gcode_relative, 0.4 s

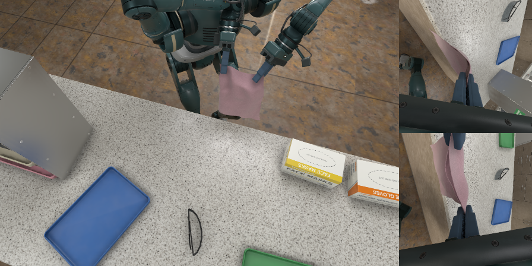R 324 -117 211, 53 -39 -75, 61 -44 66, 3. L 407 -35 209, 9 -65 -75, 10 -75 66, 2. Camera 806 -447 891, -40 19 -89, 46 89 -1

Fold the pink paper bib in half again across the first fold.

T1 G91 G1 X0.0 Y-0.1 Z0.0 A0.0 B0.0 C0.0 S5.5
T2 G91 G1 X0.0 Y-0.1 Z0.0 A0.0 B0.0 C0.0 S0.3
